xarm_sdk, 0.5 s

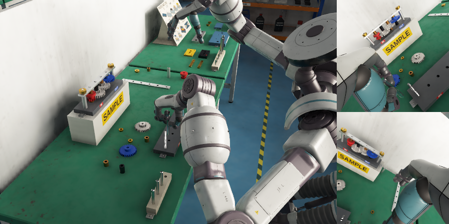R 684 -118 371, 0 0 -100, 100 0 0, 119, tips 21 -13 152, 30 130 154, 6 130 155. L 628 261 166, 10 -3 -99, -97 21 -10, 0, tips 24 -42 133, 28 -67 135, 9 -55 79. Base. Camera 265 1194 877, 30 -78 -55, -93 -36 0
right.set_servo_cartesian([684.1, -117.6, 370.7, -180.0, 0.1, 90.0])
right.set_gripper_position(850)
right.move_thumb(21.3, -13.5, 151.9)
right.move_index(30.0, 129.6, 153.6)
right.move_middle(5.7, 130.2, 154.5)
left.set_servo_cartesian([627.7, 261.3, 165.9, -174.0, -0.3, -101.9])
left.set_gripper_position(0)
left.move_thumb(24.3, -42.3, 132.8)
left.move_index(27.8, -67.4, 135.3)
left.move_middle(8.5, -55.4, 78.5)
base.move(0.0, 0.0, 0.0)

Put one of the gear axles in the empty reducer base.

right.set_servo_cartesian([683.4, -117.8, 370.8, -180.0, 0.0, 90.0])
left.set_servo_cartesian([653.8, 177.7, 136.8, -174.2, -0.4, -106.4])
left.set_gripper_position(2)
left.move_thumb(25.2, -47.8, 130.6)
left.move_index(28.6, -62.6, 132.9)
left.move_middle(8.6, -55.5, 78.5)
base.move(-0.1, -0.2, 0.0)
